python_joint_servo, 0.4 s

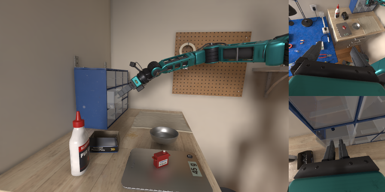R joints 59 99 -79 72 -112 25 41, 384 -795 177, 56 -56 -60, -71 -71 0, 16. L joints 89 32 -45 121 -87 85 21, 366 7 426, 30 -68 -67, -93 -38 -4, 94. Torso joints 270. Camera 708 -178 282, -60 -78 -17, -80 60 3
right.servo_j([1.036, 1.732, -1.384, 1.264, -1.962, 0.436, 0.720])
right.gripper.move(0.016)
left.servo_j([1.555, 0.562, -0.777, 2.108, -1.512, 1.479, 0.375])
left.gripper.move(0.094)
torso.move(0.270)

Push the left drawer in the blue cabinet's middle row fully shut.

right.servo_j([1.051, 1.603, -1.332, 1.047, -1.807, 0.455, 0.485])
left.servo_j([1.554, 0.562, -0.778, 2.107, -1.511, 1.479, 0.374])
